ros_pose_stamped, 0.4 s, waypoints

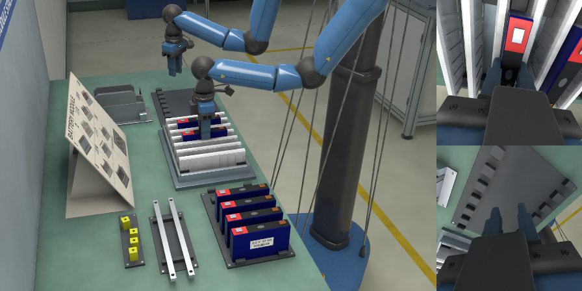R 333 -499 118, 0 0 -100, -92 -40 0, 28. L 468 -90 84, 0 0 -100, -35 -94 0, 26. Base. Camera 1218 1067 895, -48 -70 -53, -82 57 0
right_pose: {position: {x: 0.3332, y: -0.4986, z: 0.1179}, orientation: {x: 0.836, y: -0.549, z: -0.001, w: 0.001}}
right_gripper: {position: 0.0278}
left_pose: {position: {x: 0.4684, y: -0.0896, z: 0.0838}, orientation: {x: 0.984, y: -0.177, z: 0.001, w: 0.000}}
left_gripper: {position: 0.0263}
base: {forward: 0.0000, left: 0.0000, turn_left: 0.000}

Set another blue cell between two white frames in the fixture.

right_pose: {position: {x: 0.3336, y: -0.4987, z: 0.1175}, orientation: {x: 0.836, y: -0.549, z: -0.001, w: 0.001}}
left_pose: {position: {x: 0.4688, y: -0.0898, z: 0.0865}, orientation: {x: 0.984, y: -0.177, z: 0.007, w: 0.000}}
left_gripper: {position: 0.0153}
base: {forward: -0.0001, left: 0.0005, turn_left: 0.000}
